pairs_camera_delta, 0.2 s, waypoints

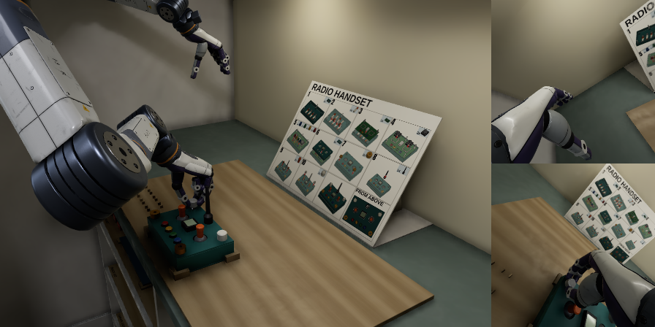R -117 82 925, 1 91 40, 82 -24 52, 10, tips 14 31 123, 24 56 124, 6 57 125, -10 43 56, -22 42 51. L -107 -279 1263, 0 92 40, -82 23 -52, 96, tips 15 12 123, 21 -106 124, 4 -106 125, -13 -106 122, -28 -104 102. Base. Camera 509, 0 -92 -39

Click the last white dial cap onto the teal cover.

R: position x=+0 y=-2 z=-1 grip=-10 thumb thumb_x=+2 thumb_y=+20 thumb_z=-7 index index_x=-2 index_y=-8 index_z=-3 middle middle_x=-1 middle_y=-10 middle_z=-4 ring ring_x=+0 ring_y=+0 ring_z=+0 little little_x=+0 little_y=+0 little_z=+1 | L: thumb thumb_x=+0 thumb_y=+0 thumb_z=+0 index index_x=+0 index_y=+0 index_z=+0 | base forward=+0 left=+0 turn_left=+0.0
